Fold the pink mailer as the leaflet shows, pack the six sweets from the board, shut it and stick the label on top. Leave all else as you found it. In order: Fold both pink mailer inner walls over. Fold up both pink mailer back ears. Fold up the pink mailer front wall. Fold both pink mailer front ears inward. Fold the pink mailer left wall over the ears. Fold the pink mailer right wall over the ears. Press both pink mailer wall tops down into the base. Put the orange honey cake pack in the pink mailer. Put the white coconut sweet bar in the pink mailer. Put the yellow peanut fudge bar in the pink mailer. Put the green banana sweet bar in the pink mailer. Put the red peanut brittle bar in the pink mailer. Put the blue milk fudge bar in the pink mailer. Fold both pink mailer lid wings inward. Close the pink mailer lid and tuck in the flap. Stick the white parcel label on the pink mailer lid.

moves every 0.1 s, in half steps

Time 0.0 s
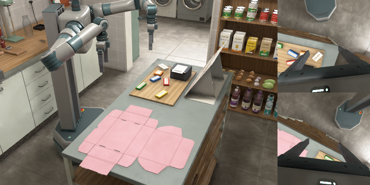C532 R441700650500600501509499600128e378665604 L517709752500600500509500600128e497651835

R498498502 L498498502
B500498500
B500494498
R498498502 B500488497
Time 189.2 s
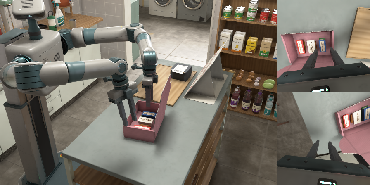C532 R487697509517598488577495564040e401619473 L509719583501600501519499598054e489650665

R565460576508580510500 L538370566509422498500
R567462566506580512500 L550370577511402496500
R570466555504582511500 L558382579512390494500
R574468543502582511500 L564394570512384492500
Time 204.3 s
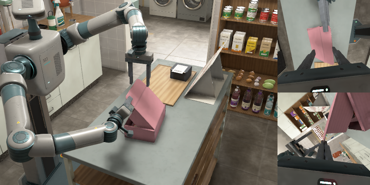C532 R484694550530500596440578518002e384684457 L496684567500600500404499530076e478617651

R475536509472500416500 L497502503
R477546509468500396500 L493524503498500498500
R480552508463500383500 L491550502499500496500
R484558509460500376500 L492572500
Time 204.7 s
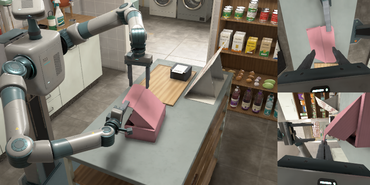C532 R480702551529500596490599503002e381693458 L495688567501600500404501530076e479618652

R490558506461502374500 L496584501e515538497
R497556503462502379500 L498590502e515542495
R504548501464500387500 L499592504
R506540499469500403500 L499584504
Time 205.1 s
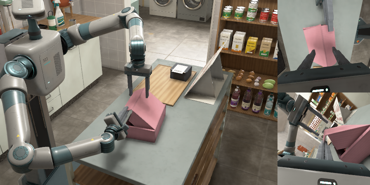C532 R479710552530500595551584484002e378705462 L495703567501600500404501529076e481624651

R508530500474500422500e505542524 L501574504
R504520501483502449500e505526515 L501558504
R502508502490502471500e505510507 L499544504
L500524502
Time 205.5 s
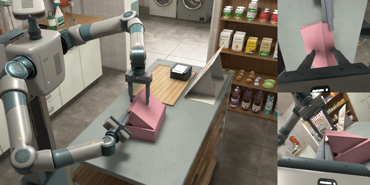C532 R480714551530500595572565477002e378711465 L495712567501600500404501530076e483629651

R500498502497500495500 L498512502
hold
hold
hold
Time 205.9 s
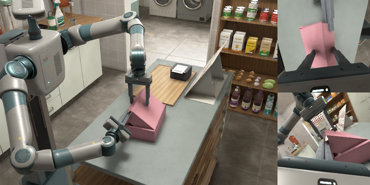C532 R481714551530500595573565477002e378711465 L495713567501600500404501530076e483630651

R497498503
R497498503500500502522
R497498503503500513500
R497498503508500526500
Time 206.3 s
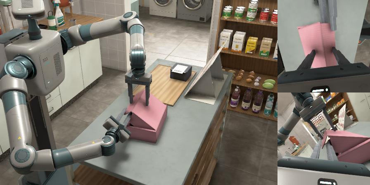C532 R480714551530500595571567477024e378710465 L495713567501600500404501530076e483630651

R499498504510500535500
R500498502510500537500
R496496491508500528500
R490498479506500520500
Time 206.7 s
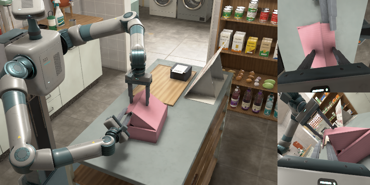C532 R480714551530501595557580481024e379708464 L495713567501600500404501530076e483630651

R485498460
R480498442
R477496429
R477496429
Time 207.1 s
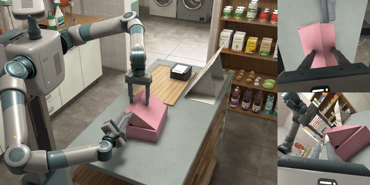C532 R477714542530500595555582482024e375706461 L495713567501600500404501530076e483630651

R483494449
hold
hold
hold
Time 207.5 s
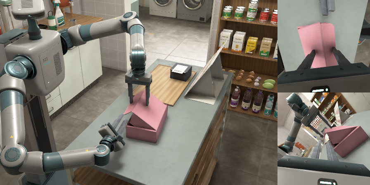C532 R476713536530500595555582482024e372705460 L495713567501600500404501530076e483630651

hold
hold
hold
R500498502
R500498500
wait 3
R508498500490494491486
R520500494477486483500
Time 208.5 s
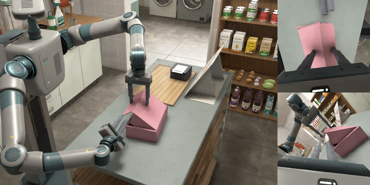C532 R476713536530501595555581482010e372705460 L495713567501600500404501530076e484630651

R542498485458474466500
R563500477441462452500
R579498469427454440500
R588498463418450434500e661400549
